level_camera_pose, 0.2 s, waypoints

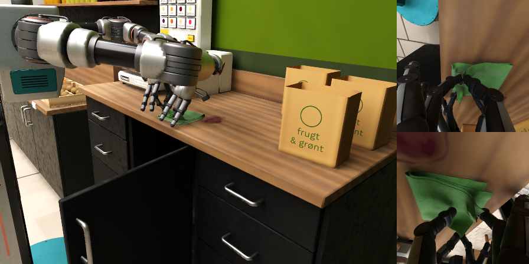R -66 357 1182, -25 94 23, -42 11 -90, 25, tips 0 -21 145, 23 99 133, 0 22 146, -23 102 129. L -131 333 1226, 17 97 -18, 70 1 72, 0, tips 0 9 145, 23 -86 142, 0 -6 148, -23 -77 146. Base. Camera 1264, 1 34 94, 100 -2 0
R484589546475594523458511410025t500500500i500500500m500500500r500500500 L467583557517597482570501572000t500500500i500500500m500500500r500500500 B500500500

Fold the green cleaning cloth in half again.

R484589546475594522458510410019t500504500i500504496m500496500r500501500 Lt500489495i500499500m500519490
